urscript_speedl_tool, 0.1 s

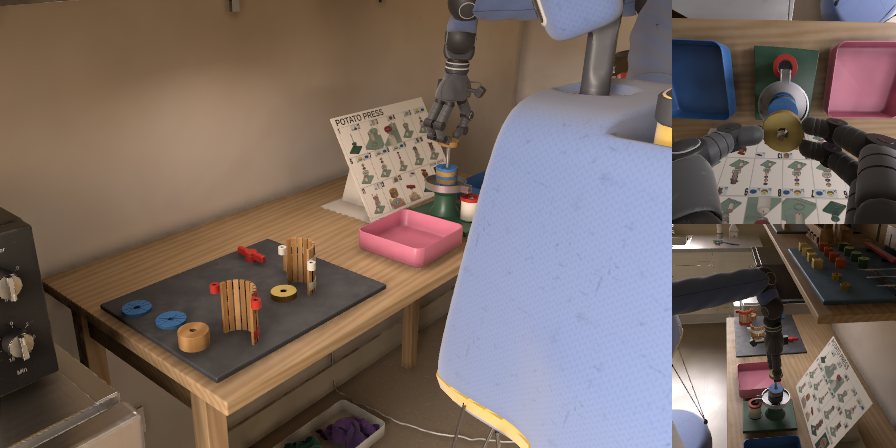R 297 425 1654, -4 100 5, -70 1 -71, 42, tips 0 -35 159, 15 29 160, -15 30 160. Base. Camera 645, 0 37 93, 100 0 0

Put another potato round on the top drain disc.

speedl(in_tool([0.006, -0.009, 0.065, 0.01, 0.11, 0.00]), a=5)
rq_move(209)
set_thumb([0.000, 0.000, 0.000])
set_index([0.000, 0.000, 0.000])
set_middle([0.000, 0.000, 0.000])
set_base([0.000, 0.000, 0.00])
